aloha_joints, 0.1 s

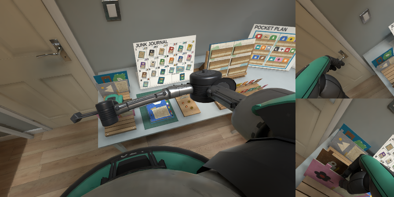R joints 61 15 -93 112 17 -95 95, 365 78 105, 7 0 -100, 100 0 7, 0, tips 15 40 125, 16 55 126, 6 43 74, -10 40 66, -21 39 60. L joints 104 70 -57 115 86 -102 43, 407 274 507, 0 0 -100, -100 0 0, 96, tips 15 12 123, 21 -106 124, 4 -106 125, -13 -107 122, -28 -104 102. Torso joints 357. Base. Head -14 54. Camera 83 -18 577, 54 -14 -83, -25 -97 1
[1.813, 1.215, -1.001, 2.014, 1.505, -1.779, 0.749, 1.00, 0.015, 0.012, 0.123, 0.021, -0.106, 0.124, 0.004, -0.106, 0.125, -0.013, -0.107, 0.122, -0.028, -0.104, 0.102, 1.058, 0.257, -1.628, 1.948, 0.301, -1.663, 1.657, 0.00, 0.015, 0.040, 0.125, 0.016, 0.055, 0.126, 0.006, 0.043, 0.074, -0.010, 0.040, 0.066, -0.021, 0.039, 0.060, 0.357, 0.000, 0.000, 0.000, -0.249, 0.947]

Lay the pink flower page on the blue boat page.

[1.813, 1.216, -1.001, 2.014, 1.506, -1.779, 0.749, 1.00, 0.015, 0.012, 0.123, 0.021, -0.106, 0.124, 0.004, -0.106, 0.125, -0.013, -0.107, 0.122, -0.028, -0.104, 0.102, 1.075, 0.257, -1.594, 1.983, 0.329, -1.704, 1.641, 0.00, 0.015, 0.045, 0.123, 0.017, 0.050, 0.124, 0.006, 0.043, 0.074, -0.010, 0.040, 0.065, -0.021, 0.039, 0.060, 0.357, 0.000, 0.000, 0.000, -0.249, 0.947]
